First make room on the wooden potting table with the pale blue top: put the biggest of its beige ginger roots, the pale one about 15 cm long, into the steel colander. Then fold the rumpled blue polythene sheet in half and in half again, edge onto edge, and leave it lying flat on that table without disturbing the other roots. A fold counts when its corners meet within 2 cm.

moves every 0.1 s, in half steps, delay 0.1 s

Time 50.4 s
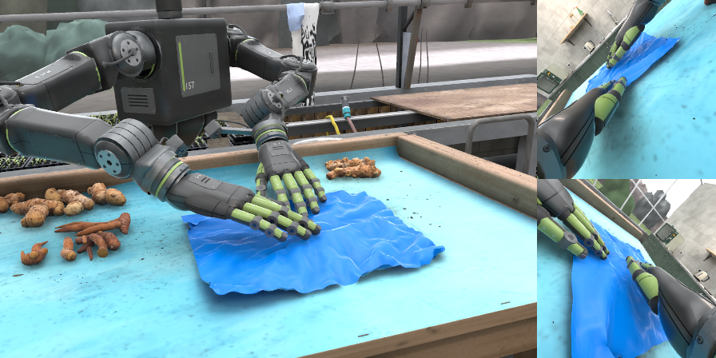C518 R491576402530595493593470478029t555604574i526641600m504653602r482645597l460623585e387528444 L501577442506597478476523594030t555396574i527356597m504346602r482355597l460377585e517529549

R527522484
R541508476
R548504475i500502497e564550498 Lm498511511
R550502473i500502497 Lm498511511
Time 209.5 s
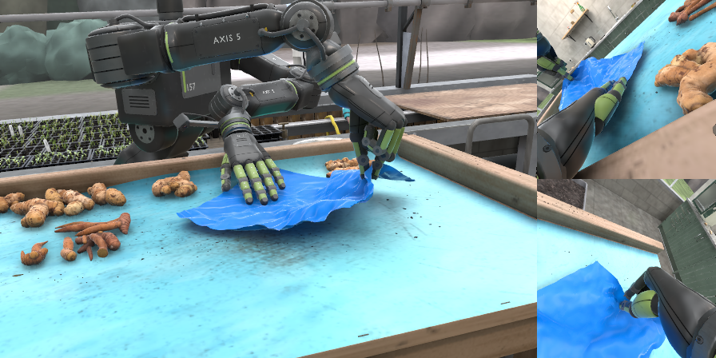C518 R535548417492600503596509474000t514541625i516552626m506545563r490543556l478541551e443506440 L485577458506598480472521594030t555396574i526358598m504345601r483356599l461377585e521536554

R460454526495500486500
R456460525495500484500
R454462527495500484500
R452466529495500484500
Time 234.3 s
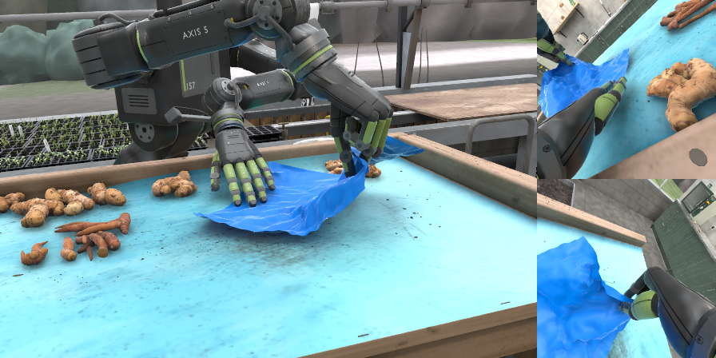C518 R528543402495600503595505470000t514539625i517550625m506545563r490543556l478542551e439505439 L480575458504599486474515595030t555396574i526358599m504345601r483357599l461377585e519529550

hold
hold
R490494507498500498500
R479488511496500494500
R467480516495500490500
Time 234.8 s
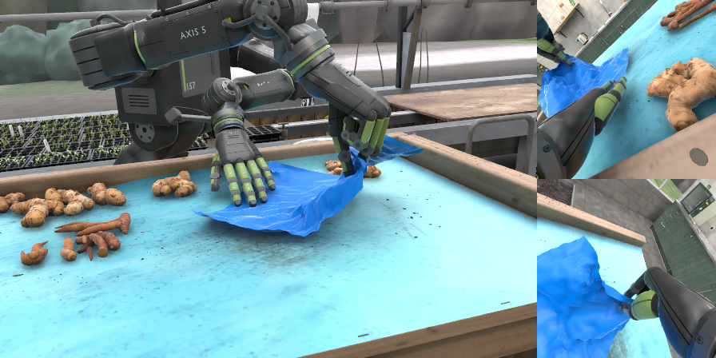C518 R527543403496600502595504470000t514539625i517550625m506545563r490543556l478542551e438505438 L480575458504599486474515595030t555396574i526358599m504345601r483357599l461377585e519529550

R457476521495500486500e418500489
R450476525495500482500
R450478527495500482500
R450482527493500482500
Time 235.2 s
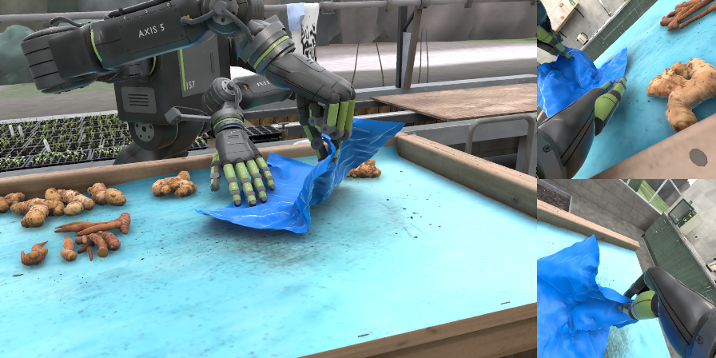C518 R518539406508600498595492470000t514539625i517550625m506545563r490543556l478542551e422506436 L480575458504599486474515595030t555396574i526358599m504345601r483357599l461377585e519528550

R448484527493498482500
R446490527495496482500
R446494527495496482500
R448500525493496482500
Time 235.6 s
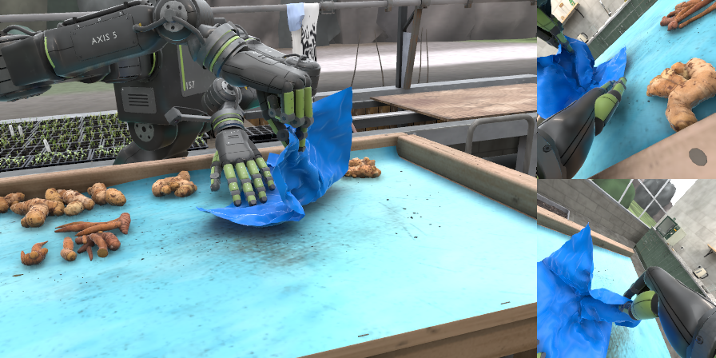C518 R508537411522597494593477472000t514539625i517550625m506545563r490543556l478542551e403508437 L480575458504599486474515595030t555396574i526358599m504345601r483357599l461377585e519528550

R448506525493496482500
R450512527495496482500
R450518527497496484500
R452522525497496486500
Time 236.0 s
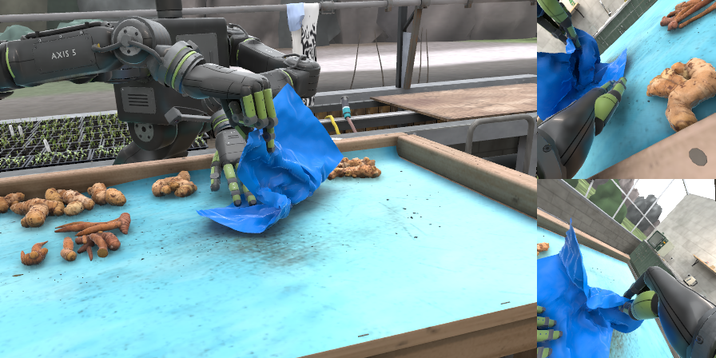C518 R497538416535593491590463476000t514539625i517550625m506545563r490543556l478542551e386509442 L480575458504599486474515595030t555396574i526358599m504345601r483357599l461377585e519528550

R459522524497496486500
R469520518497496490500
R479514513e477502515
R492508508500498498500e490504505
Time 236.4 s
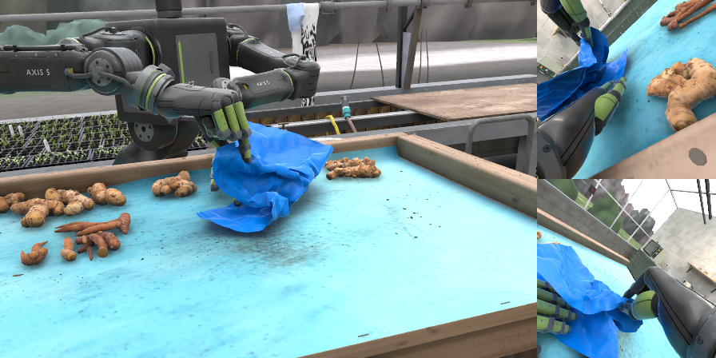C518 R489543419544589489587455479000t514539625i517550625m506545563r490543556l478542551e374508448 L480575458504599486474515595030t555396574i526358599m504345601r483357599l461377585e519528550

Re494504502
hold
hold
R500496504
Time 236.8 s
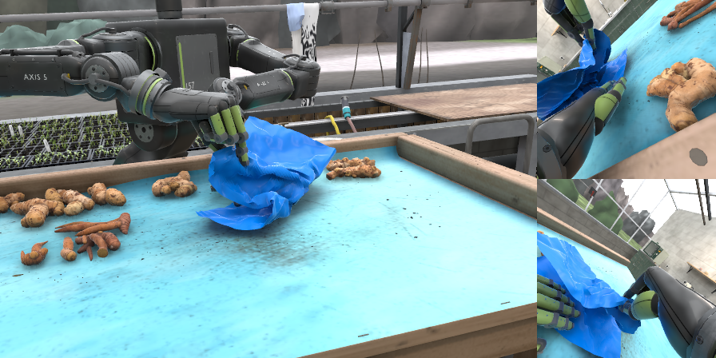C518 R489544420544589490587455479000t514539625i517550625m506545563r490543556l478542551e373509449 L480575458504599486474515595030t555396574i526358598m504345601r483357599l461377585e519529550

hold
hold
hold
hold
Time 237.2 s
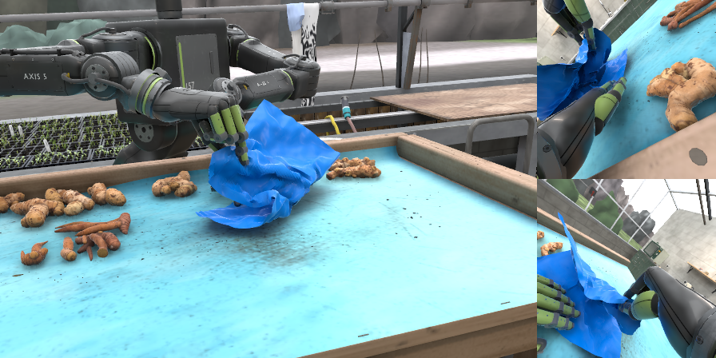C518 R488544420544589490587455479000t514539625i517550625m506545563r490543556l478542551e373509449 L480575458504599486474515595030t555396574i526358598m504345601r483357599l461377585e519529550

hold
hold
hold
hold
